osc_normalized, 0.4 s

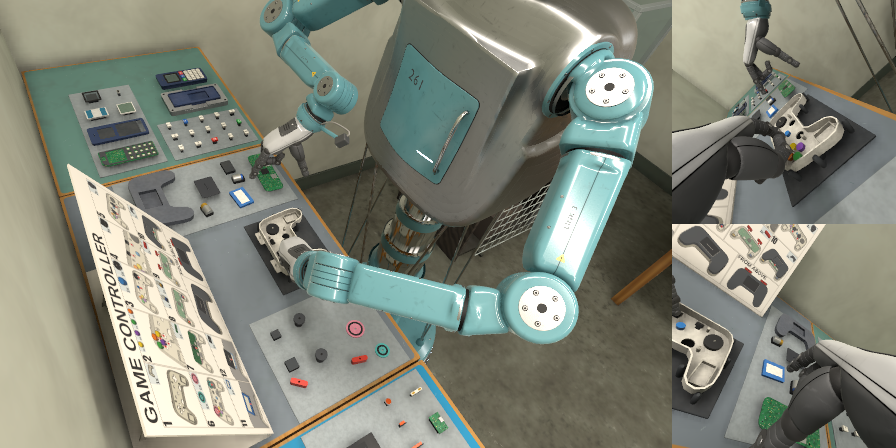R 329 -161 68, 0 1 -100, 95 -31 0, 72, tips 15 -12 123, 15 105 124, 6 44 74. L 414 69 31, 0 -12 -99, 1 99 -12, 0, tips 33 -78 94, 29 -110 122, 6 -40 64. Base. Camera 687 462 756, -44 -49 -76, -84 52 15

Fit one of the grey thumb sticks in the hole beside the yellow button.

[0.000, 0.000, 0.000, 0.000, 0.000, 0.000, -0.50, 0.000, 0.000, 0.000, 0.000, 0.000, 0.000, 0.000, 0.000, 0.000, 0.056, -0.003, 0.023, 0.000, 0.000, 0.000, 1.00, 0.000, 0.000, 0.000, 0.000, 0.000, 0.000, 0.000, 0.000, 0.000, 0.000, 0.000, 0.000]
